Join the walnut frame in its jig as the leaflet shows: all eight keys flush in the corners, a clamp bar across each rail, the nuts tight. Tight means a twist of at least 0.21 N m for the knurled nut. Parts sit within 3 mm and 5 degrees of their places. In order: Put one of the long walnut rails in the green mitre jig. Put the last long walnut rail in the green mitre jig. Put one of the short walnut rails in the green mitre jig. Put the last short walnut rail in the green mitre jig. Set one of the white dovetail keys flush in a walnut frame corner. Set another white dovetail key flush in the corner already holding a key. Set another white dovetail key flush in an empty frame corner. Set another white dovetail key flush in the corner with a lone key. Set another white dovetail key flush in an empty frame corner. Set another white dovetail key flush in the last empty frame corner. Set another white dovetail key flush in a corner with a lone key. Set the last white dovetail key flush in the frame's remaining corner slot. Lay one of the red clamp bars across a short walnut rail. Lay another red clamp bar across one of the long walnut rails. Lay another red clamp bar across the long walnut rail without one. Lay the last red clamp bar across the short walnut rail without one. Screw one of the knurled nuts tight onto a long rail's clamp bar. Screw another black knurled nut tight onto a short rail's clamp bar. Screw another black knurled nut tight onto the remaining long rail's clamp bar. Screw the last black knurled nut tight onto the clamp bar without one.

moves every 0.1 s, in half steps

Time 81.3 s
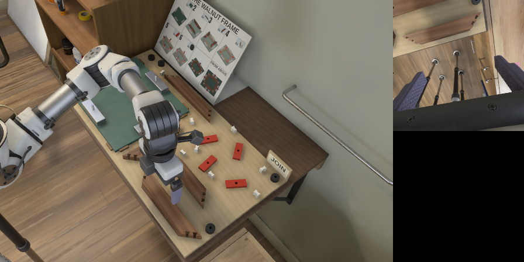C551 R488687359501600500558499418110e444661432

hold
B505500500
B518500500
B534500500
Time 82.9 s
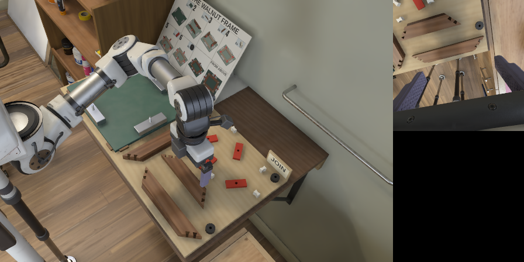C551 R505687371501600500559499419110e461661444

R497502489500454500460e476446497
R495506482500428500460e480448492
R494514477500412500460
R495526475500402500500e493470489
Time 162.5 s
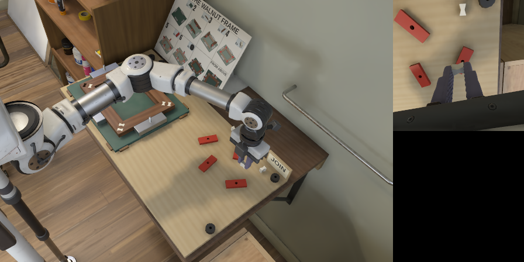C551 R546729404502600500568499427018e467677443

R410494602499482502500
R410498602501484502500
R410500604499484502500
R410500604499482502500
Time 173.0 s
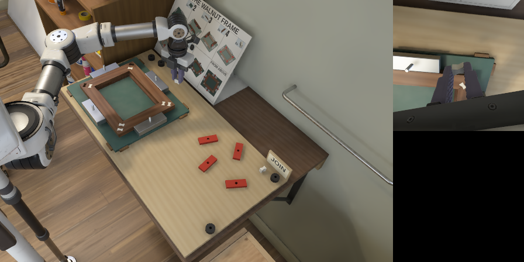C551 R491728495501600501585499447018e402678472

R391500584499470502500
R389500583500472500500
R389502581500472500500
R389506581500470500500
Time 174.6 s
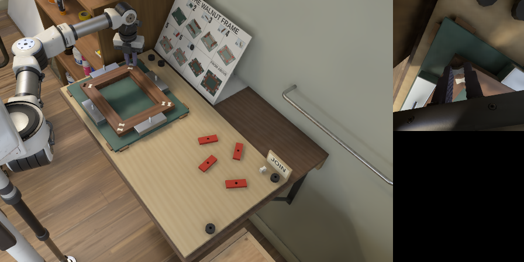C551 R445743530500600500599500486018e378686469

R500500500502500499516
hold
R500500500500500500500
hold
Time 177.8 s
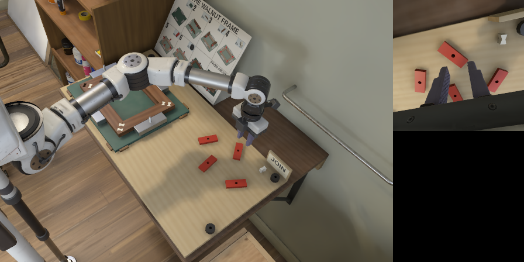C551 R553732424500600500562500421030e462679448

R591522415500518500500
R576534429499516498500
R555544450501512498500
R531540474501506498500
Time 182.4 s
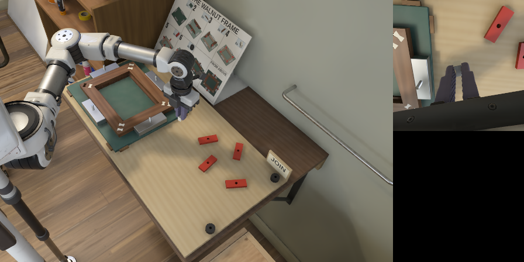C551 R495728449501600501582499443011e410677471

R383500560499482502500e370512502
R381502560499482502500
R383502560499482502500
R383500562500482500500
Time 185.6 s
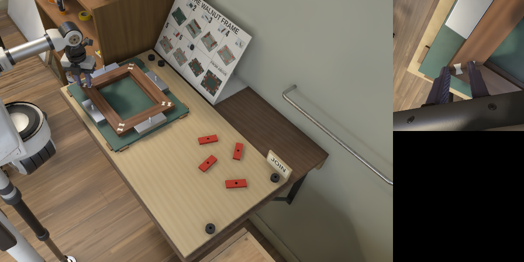C551 R403743499500600501599500490028e333691441

R507480496
R519460491
R553452477500502500500
R589456460
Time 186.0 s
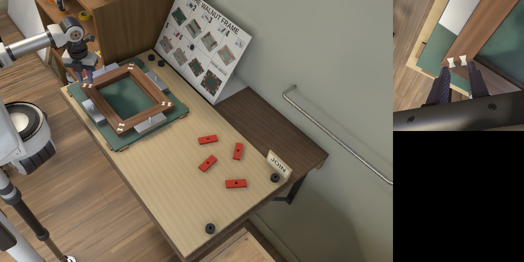C551 R408737496500600501599500489028e334687443

R611470450500504500500
R618484444500504500515
R619494445
R621498445500502500500e580498560
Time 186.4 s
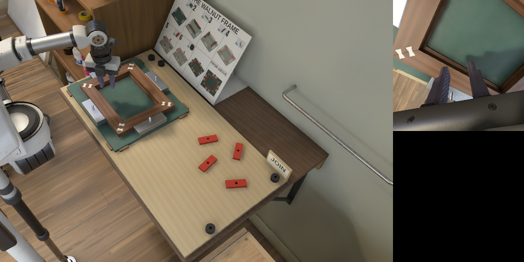C551 R432732485500600501599500487036e347684454

R621500445498504499500
R619500445499504498500
R619500445501504498500
R619500445
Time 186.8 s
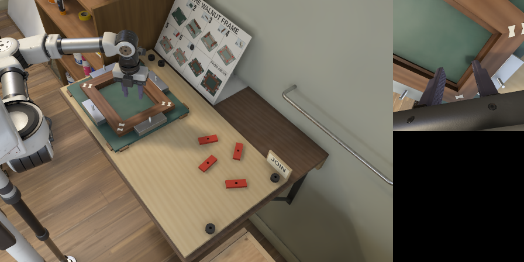C551 R458732473500600501599500485043e367683466

R621500445500504500500
R621500445
R619500445500504500500
R619500445501504498500
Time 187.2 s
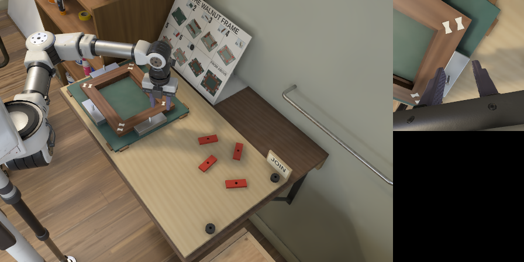C551 R483732461500600501598500482043e393681472

R621500445501504498500
R621500445
R619500445501504498500
R619500445
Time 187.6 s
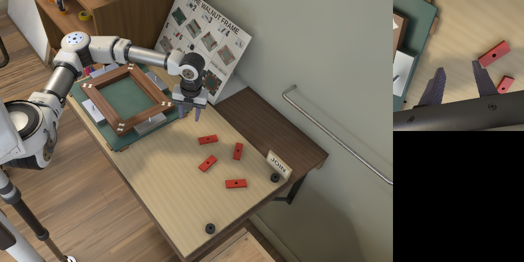C551 R508732448500600501598500480043e420679470

R619502446501504498500
R621506447
R619514446500504500500e619514445
R614522447
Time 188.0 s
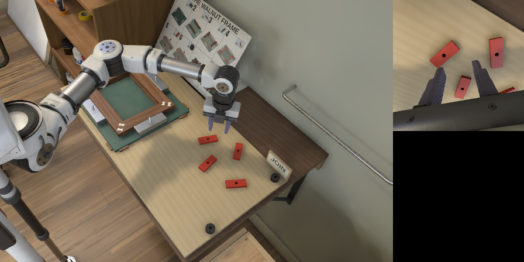C551 R533733437500600500597500478043e445680460

R594536458501504498500
R570546469
R538544485
R516530496
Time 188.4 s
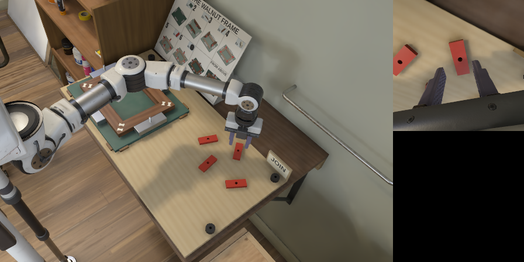C551 R548742429500600500597500476043e460685451

R503516503
hold
hold
hold
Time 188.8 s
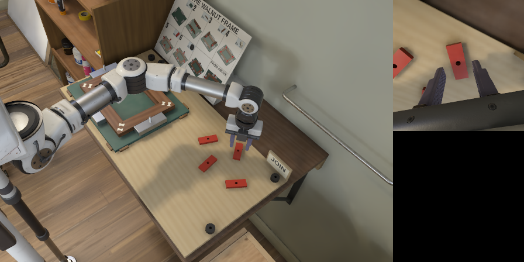C551 R549744429501600501597499476043e460686451

R500508500
R500518500
R500530500
R500532500
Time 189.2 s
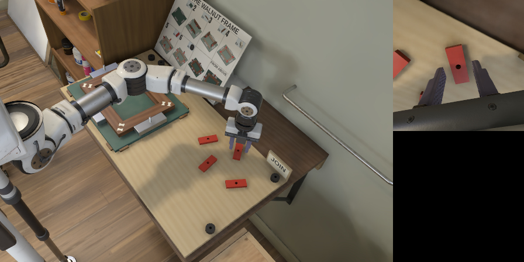C551 R549748429501600501597499476043e460687451

R500526500
R500518500
hold
hold
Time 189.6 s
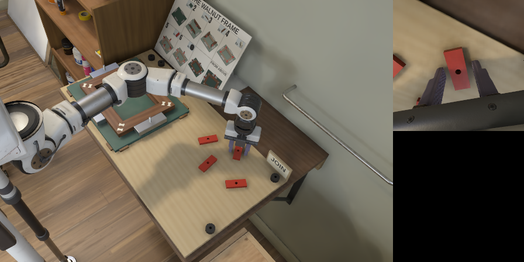C551 R549751429501600501597499476043e460689450

R500500500498500499473
hold
R500500500500500500500
hold
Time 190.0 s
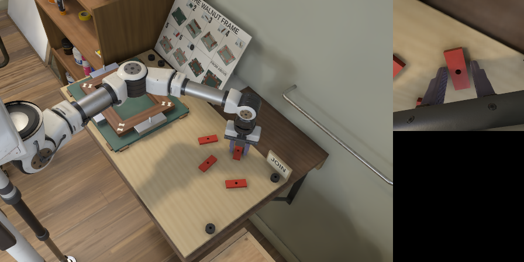C551 R549751429501600500597499476031e460689451

hold
hold
R500496500
R500478500
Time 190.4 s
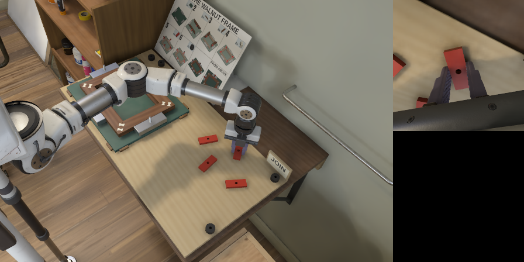C551 R549751429501600500597499476025e460689451

R500458500
R499454502
R500464500
R500482500
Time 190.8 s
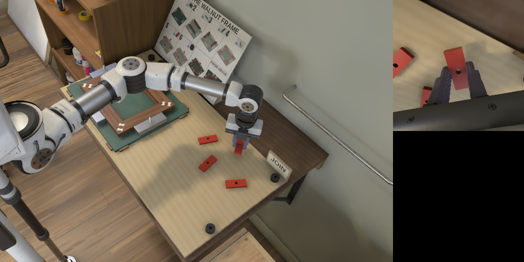C551 R549742429501600500597499476025e460685451

R500494500
hold
hold
R491478503500496500500
R474458509500490500500
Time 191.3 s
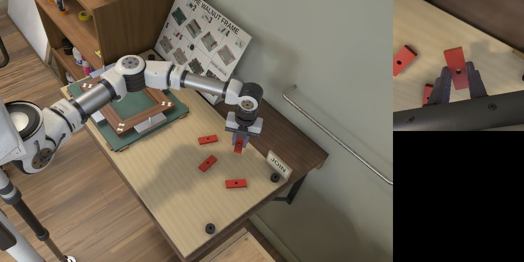C551 R547739430501600500598499478025e459684451

R437450521500480500500
R401456530500468500500
R376470537499460502500
R369482539499458502500
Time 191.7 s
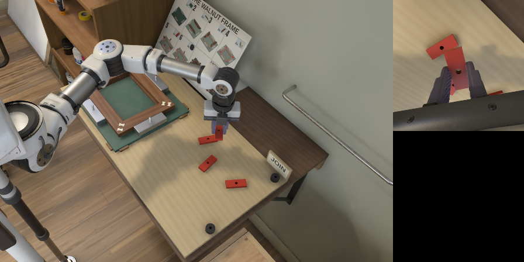C551 R527732436502600501600498501025e442679462

R367492539498458501500e372500551
R367498539498456501500e371504540
R367500539499456502500e370506529
R367500539499456502500e367500518
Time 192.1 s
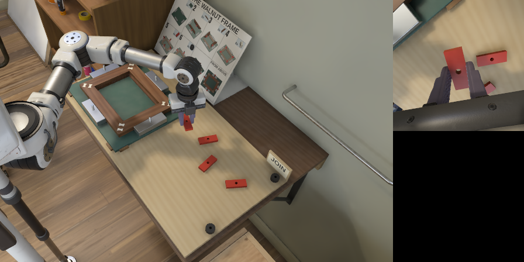C551 R499731445502600501595498532025e415679471

R367502539499456502500
R371504540499458502500
R389510533499464502500
R415516524499472502500
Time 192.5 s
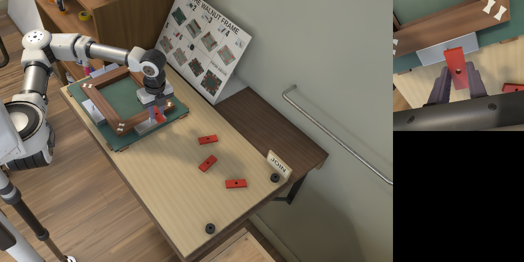C551 R475732453501600501582499557025e388679471

R452524514500484500500
R481528507
R495532503
R498534499
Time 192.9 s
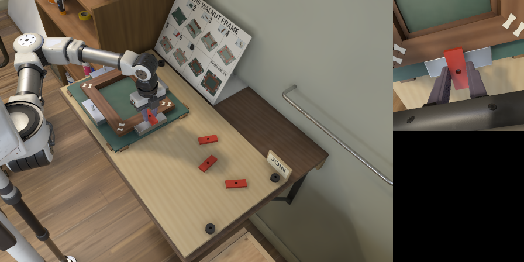C551 R470739454501600501580499560025e380682470

R500532500
R500526500
R500514500
hold
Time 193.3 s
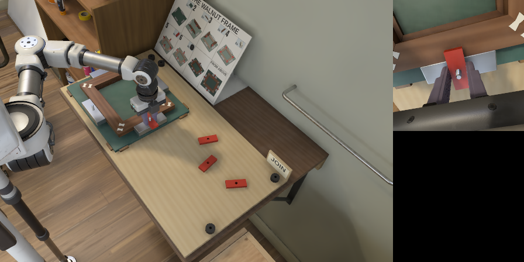C551 R470743454501600501580499560025e380684470

hold
R500500500500498500516
hold
hold
hold
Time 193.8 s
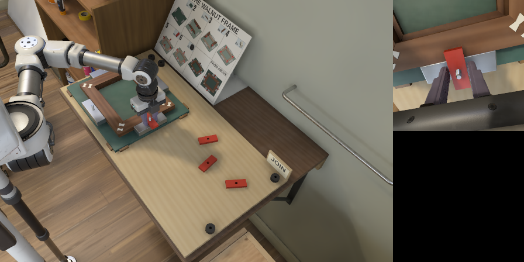C551 R470743454501600501579499561037e380684470

hold
hold
R502490499
R505470497
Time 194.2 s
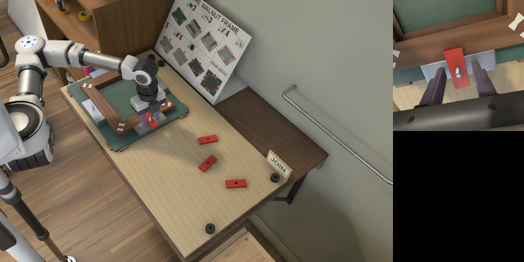C551 R471741454501600501579499561041e380684470

R524458484500492500500
R555456458500478500500
R584468436499466502500
R603482423500460500500e625484509
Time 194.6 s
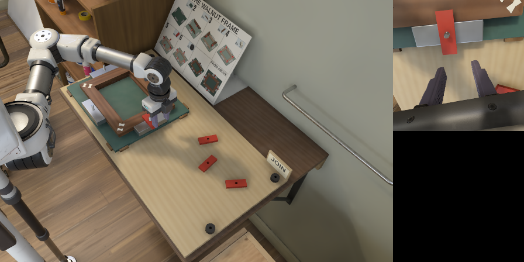C551 R483734444500600501567499574041e393678472

R609492418500458500500e639492498
R611498417500456500500
R611500417500456500500
R611500417501456498500
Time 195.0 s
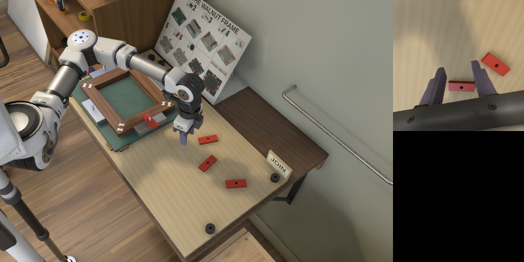C551 R506733426500600501541499591041e422676469

R611500417501456498500
R612502415499456498500
R611508417499456498500
R609514418501456498500
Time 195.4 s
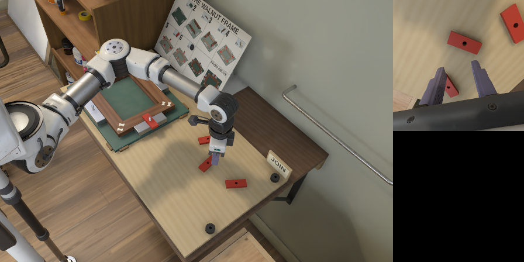C551 R529734408500600500510500599041e449675458

R598526425501460498500
R581540439501468498500
R556544461501478498500
R529538482
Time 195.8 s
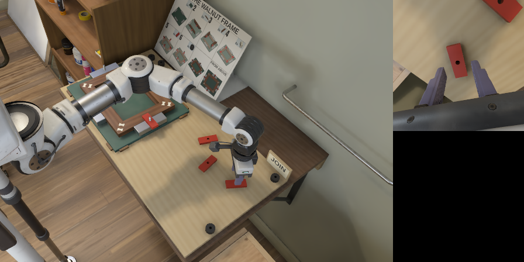C551 R544741396500600500490500599041e466678444

R509524497501496498500
R502512501
hold
hold
hold
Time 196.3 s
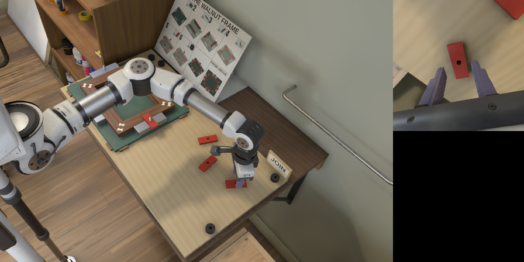C551 R545744396501600501489500599041e467680444

R499510502
R499520502498500499500
R499530502
R500532500
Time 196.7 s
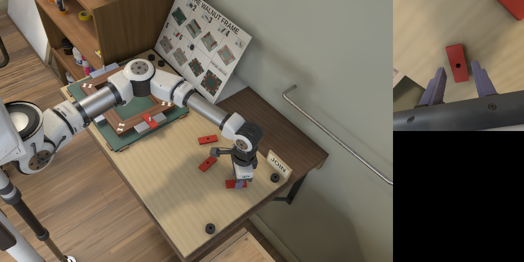C551 R545747396501600500489500599041e467682444

R500526500
R500518500
hold
hold
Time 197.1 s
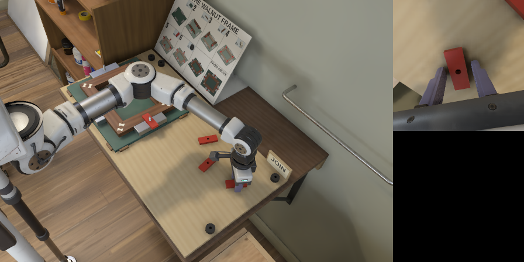C551 R545751396501600500489500599041e467684444

R500500500500500500475
hold
hold
hold
hold
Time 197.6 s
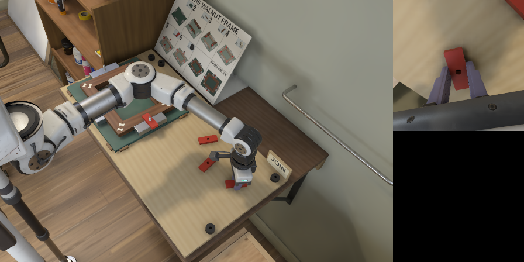C551 R545751396501600500489500599025e467684444

hold
R500496500
R500476500
R500456500
R500456500
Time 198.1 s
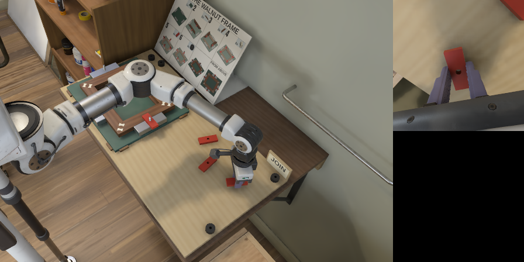C551 R545747396501600500489500599025e466682444

R500466500
R500482500
R500494500
hold
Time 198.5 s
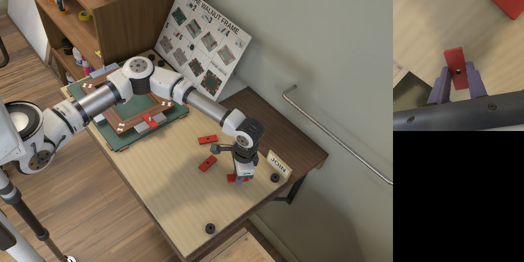C551 R545742396501600500489500599025e466679444

hold
R493480504
R479460513500498500500e483484516
R447448530500494500500e454478540
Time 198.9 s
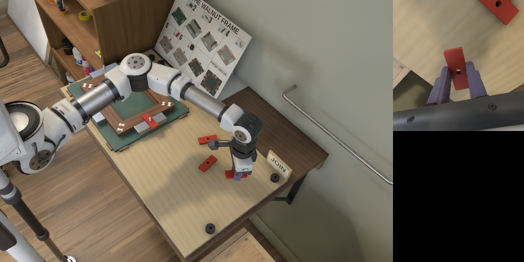C551 R542737398501600500488500599025e465678445

R415452545500490500500
R395466558500488500500
R386480559499486502500
R383490560499486502500
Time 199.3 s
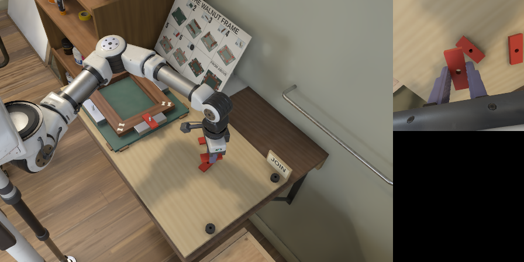C551 R520731410502600500479500598025e446673459

R383498560499486502500
R383500562499486502500
R383500562499486502500e372504536
R383500562499484502500
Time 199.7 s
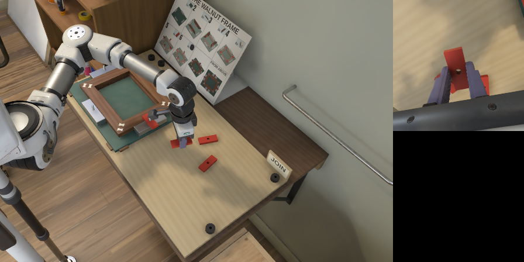C551 R496731423502600500469500595025e420672469

R383500562499484502500
R383500562499486502500
R383500560499486502500
R385500561499486502500
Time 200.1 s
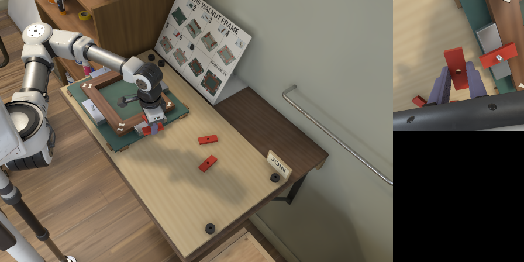C551 R472731437501600500459500591025e390673471

R385500563499486502500e357514469
R383500562500486500500e357518454
R383500560502486501500e363516443
R383500560502486501500
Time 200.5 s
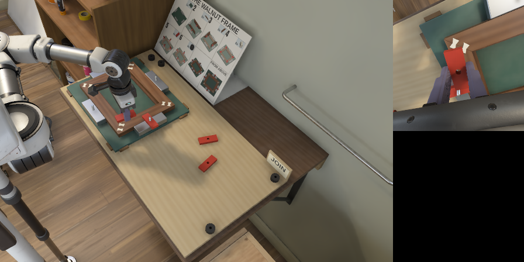C551 R447731450501600501450500587025e360676462

R385500561499486502500
R385502563499486502500
R390506560499486502500
R409516550500488500500
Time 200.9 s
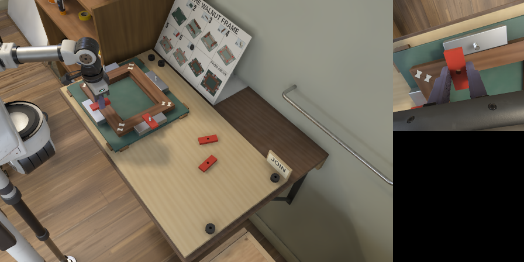C551 R424732463501600500441500581025e337679445

R433522534502492501500
R465526519
R488528507
R499532502
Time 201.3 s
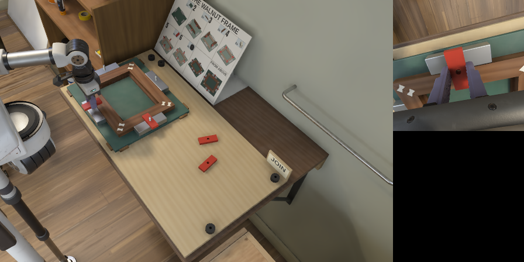C551 R417737467500600501440499580025e331682439

R500532500
R500528500
R500524500
hold
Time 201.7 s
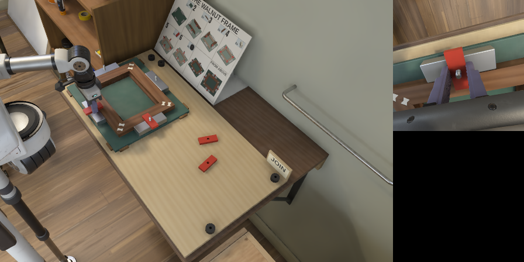C551 R417743467500600501440499580025e331685439

R500504500
R500500500
hold
R500500500500500500516
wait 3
